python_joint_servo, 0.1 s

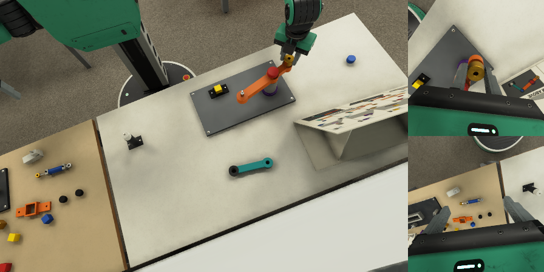R joints 113 64 -78 125 118 -109 67, 399 -290 320, 0 0 -100, 0 100 0, 110. L joints 76 96 -72 105 92 -93 -36, 421 610 145, 0 0 -100, 71 70 0, 33. Torso joints 560. Camera 899 310 891, -36 -5 -93, 23 96 -14
right.servo_j([1.968, 1.123, -1.368, 2.188, 2.057, -1.911, 1.168])
right.gripper.move(0.110)
left.servo_j([1.332, 1.672, -1.264, 1.830, 1.612, -1.629, -0.627])
left.gripper.move(0.033)
torso.move(0.560)

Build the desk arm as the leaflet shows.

left.servo_j([1.329, 1.673, -1.267, 1.830, 1.610, -1.622, -0.627])
left.gripper.move(0.000)
